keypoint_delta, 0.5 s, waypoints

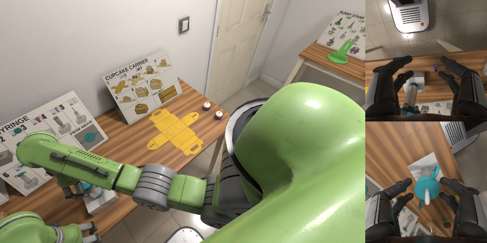R -358 636 214, 0 100 0, 19 0 -98, 56, tips 19 -36 146, 18 36 147, -18 37 146, -18 -37 146. L -303 637 27, 0 100 0, -83 0 -56, 56, tips 19 36 147, 18 -36 146, -18 -35 147, -18 36 147. Base. Camera 817, 0 79 62, 100 0 0

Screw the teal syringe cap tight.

R500503501511501467490501531t500514498i500481496m500481497r500518498 L500500500503500503496500498t500500500i500500500m500499500r500500500 B500500500
